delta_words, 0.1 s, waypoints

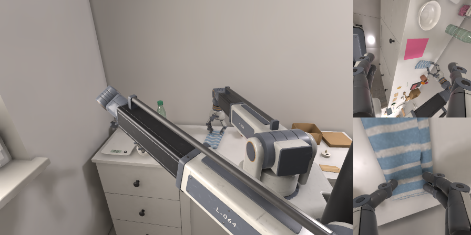R 208 659 1085, -3 100 3, -85 -4 53, 44, tips 0 -34 145, 12 26 146, -12 27 146. L -154 439 728, 29 83 47, -8 -47 88, 126, tips 0 75 145, 12 -74 147, -12 -74 147. Camera 1478, -2 46 89, 100 5 0

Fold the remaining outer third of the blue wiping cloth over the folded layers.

R up 15 near 2 tipaway 0 close 35t500520495i500487496m500485496 L right 0
